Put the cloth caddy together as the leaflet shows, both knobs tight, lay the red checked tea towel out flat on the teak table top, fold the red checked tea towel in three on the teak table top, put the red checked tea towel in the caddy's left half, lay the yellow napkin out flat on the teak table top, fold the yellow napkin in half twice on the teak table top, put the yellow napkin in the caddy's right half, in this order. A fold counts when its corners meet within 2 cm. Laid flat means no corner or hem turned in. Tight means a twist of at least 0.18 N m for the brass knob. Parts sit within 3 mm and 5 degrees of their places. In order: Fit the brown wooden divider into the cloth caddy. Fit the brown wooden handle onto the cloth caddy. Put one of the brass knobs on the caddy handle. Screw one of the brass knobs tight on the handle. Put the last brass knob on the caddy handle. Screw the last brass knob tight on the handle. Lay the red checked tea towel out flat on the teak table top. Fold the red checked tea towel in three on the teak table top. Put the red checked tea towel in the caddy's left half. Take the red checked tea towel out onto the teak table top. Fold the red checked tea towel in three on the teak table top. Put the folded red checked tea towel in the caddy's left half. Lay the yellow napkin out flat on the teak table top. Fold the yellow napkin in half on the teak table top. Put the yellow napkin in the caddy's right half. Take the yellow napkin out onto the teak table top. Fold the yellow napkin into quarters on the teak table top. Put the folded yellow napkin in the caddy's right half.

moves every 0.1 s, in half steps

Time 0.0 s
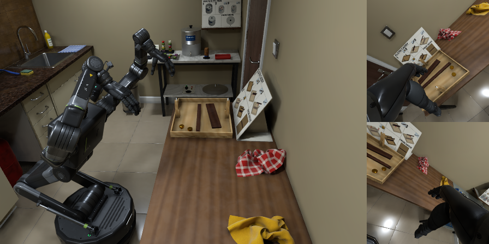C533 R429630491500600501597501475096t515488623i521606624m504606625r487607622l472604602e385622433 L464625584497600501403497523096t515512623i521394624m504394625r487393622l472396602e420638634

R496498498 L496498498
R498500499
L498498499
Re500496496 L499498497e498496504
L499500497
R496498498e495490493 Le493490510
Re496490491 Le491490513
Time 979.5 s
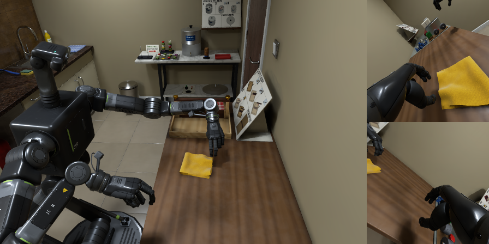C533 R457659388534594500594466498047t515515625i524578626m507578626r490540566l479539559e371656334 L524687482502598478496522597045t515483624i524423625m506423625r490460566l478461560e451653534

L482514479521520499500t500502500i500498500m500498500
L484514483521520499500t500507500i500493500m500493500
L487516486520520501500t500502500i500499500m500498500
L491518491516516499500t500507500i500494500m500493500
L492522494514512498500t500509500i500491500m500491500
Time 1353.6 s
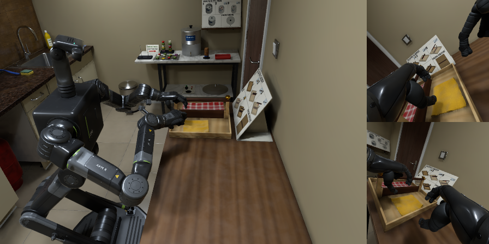C533 R484665515524582552579452539053t515513624i524581625m506581625r490540566l479539560e446665406 L487666554550587504414550493048t515485625i523422625m506422626r490460566l479461560e395680601

R494482434480514487500t500498500i500501500m500502500 L501476464500506504500t500501500i500499500m500499500
R494482434480514487500t500493500i500506500m500507500e501472464 L501476464500508504500t500506500i500494500m500494500
R495482432482514486500t500498500i500501500m500501500 L502478462500508504500t500502500i500499500m500499500
R495484432482514486500t500493500i500507500m500506500 L502478462500506504500t500507500i500493500m500493500
R493486431482516486500t500498500i500502500m500501500 L502478462500506504500t500502500i500498500m500498500
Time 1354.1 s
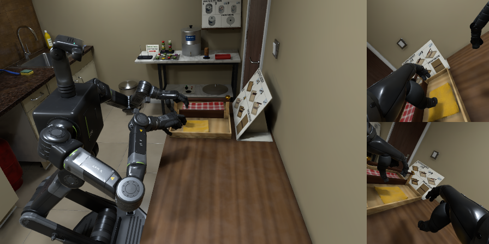C533 R483661497539585535577449537067t515506624i524588626m506588625r490540566l479539560e445659397 L488661545546589501411546498061t515491625i523415626m506415626r490460566l479461560e406680597

R493486431481516488500t500493500i500507500m500507500e493476465 L502478462500508504500t500507500i500493500m500493500
R493486431482516491500t500498500i500502500m500502500 L502480462500508504500t500503500i500498500m500498500
R496482430488516498500t500493500i500507500m500507500 L500480462500506504500t500508500i500493500m500493500
R497482433494518503500t500498500i500502500m500502500 L501480460500506504500t500503500i500497500m500497500
R497482433498518508500t500493500i500507500m500507500 L500480462500506504500t500507500i500492500m500492500
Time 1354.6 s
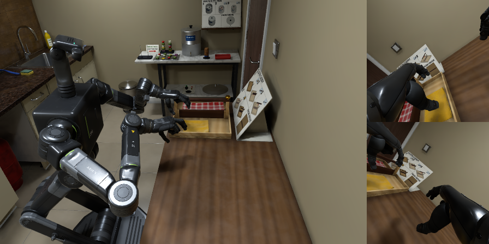C533 R483658480546586520581450531080t515499624i524594626m507594625r490540566l479539560e442654388 L488656536543590498410543503075t515498625i524409626m506409626r490460566l479461560e418678591

R497484433497518510500t500498500i500502500m500503500e485476463 L500480462500506504500t500503500i500496500m500496500
R498482431497518510500t500493500i500507500m500508500 L500482462502506505500t500508500i500492500m500492500
R496482430497520510500t500497500i500502500m500503500 L499484463501506507500t500504500i500497500m500496500
R494484429497520510500t500494499i500505499m500506499 L499486463501506507500t500507499i500493499m500493499
R495486432497518510500 L499486463500504504500i500496499
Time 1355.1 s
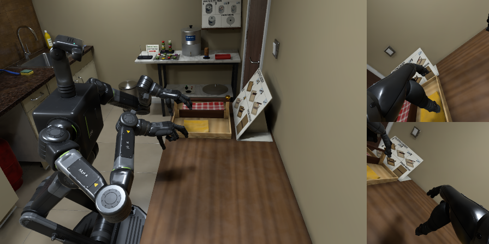C533 R482654462541590511589457518095t515492624i524601625m507602625r490540566l479539560e438649379 L489653526538593497408538508094t515507624i524399625m506399625r490460566l479461560e428676583

R495486436498516508500t500496499i500505499m500505500 L498486465500504504500t500505498i500495499m500494499
R496488444496514507500t500499500i500501500m500501500e478476468 L498486470500504504500t500502500i500498500m500498500
R496488455497512505500t501498499i500502499m500502500 L499488477501504503500t500503499i500498499m500497500
R497490467498510504500 L499492484499504502500
R498494483 L500496491499502502500
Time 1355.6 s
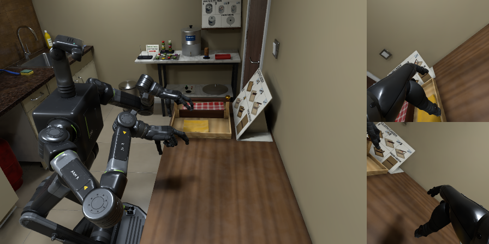C533 R481652450538592505592462509096t516489623i524605624m507606625r490540566l479539560e433645372 L489651520535594496407535511096t515512623i523398626m506394625r490460566l479461560e434674577

R498496495499502502500t500499500
L497498501
hold
hold
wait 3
R498498504 L498498504
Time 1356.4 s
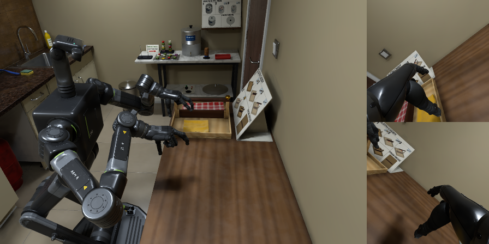C533 R481652449537593505592463509096t515488623i524606624m507606625r490540566l479539560e432644371 L489651520534594496407535511096t515512623i523399626m506394625r490460566l479461560e435674577

hold
hold
hold
hold
hold
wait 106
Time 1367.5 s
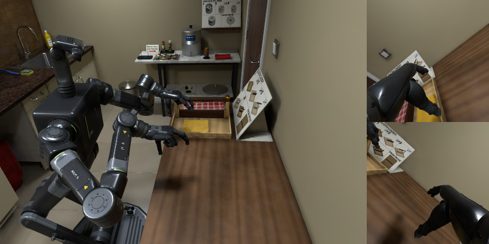C533 R481652450537593505592463509096t515488623i524606624m507606625r490540566l479539560e433644372 L489651520534594496407535511096t515512623i524396625m506394625r490460566l479461560e434674577

B499500500
B492500500
L496498500 B479500500
B464500500
B453500500
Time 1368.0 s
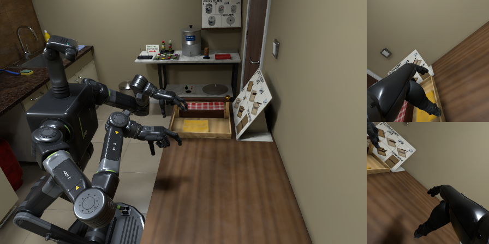C533 R471652450537593505592463509096t515488623i524606624m507606625r490540566l479539560e424644372 L478651520534594496407534511096t515512623i524396625m506394625r490460566l479461560e426674577

B445500501
B441500501
B441500500
B446500500
B454500500
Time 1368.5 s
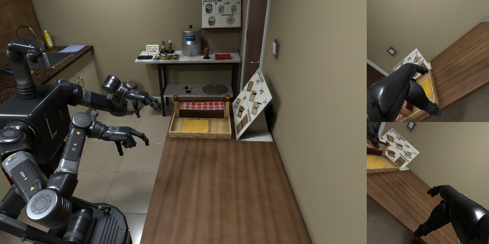C533 R439652450537593505592462509096t515488623i524606624m507606625r490540566l479539560e394644372 L446651521535594496407535511096t515512623i524396625m506394625r490460566l479461560e395674577

B464500501
B478500500
B491500500
hold
hold
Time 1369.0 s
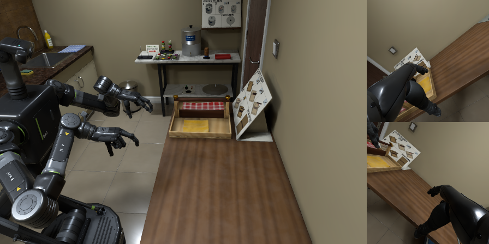C533 R432652450537593505592463509096t515488623i524606624m507606625r490540566l479539560e383644372 L439651521534594496407535510096t515512623i524396625m506394625r490460566l479461560e384674577

hold
R493496501
hold
hold
hold
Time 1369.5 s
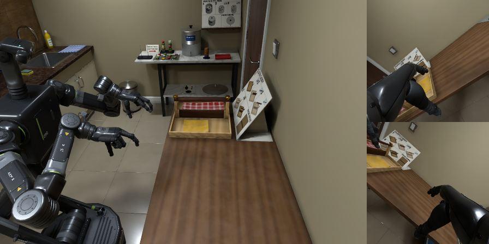C533 R431652450537593505592463509096t515488623i524606624m507606625r490540566l479539560e383644372 L438651521535594496407535511096t515512623i524396625m506394625r490460566l479461560e384674577

hold
hold
hold
hold
hold
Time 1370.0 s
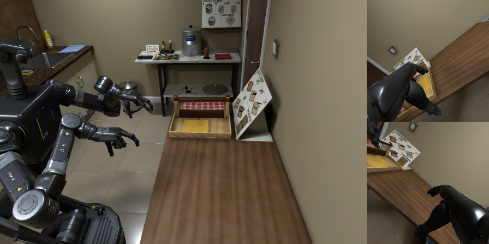C533 R432652450537593505592463509096t515488623i524606624m507606625r490540566l479539560e383644372 L438651521535594496407535511096t515512623i524396625m506394625r490460566l479461560e384674577

hold
hold
hold
